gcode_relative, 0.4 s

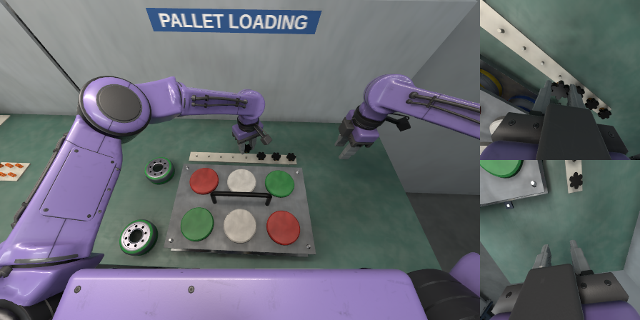R 464 -323 173, 0 0 -100, 100 -2 0, 40. L 543 -25 76, 0 0 -100, 47 -88 0, 34. Base. Head 0 57. Camera 120 0 647, 54 0 -84, 0 -100 0

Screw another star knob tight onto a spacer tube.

T2 G91 G1 X-0.5 Y0.4 Z1.0 A0.0 B0.0 C0.0 S20.5
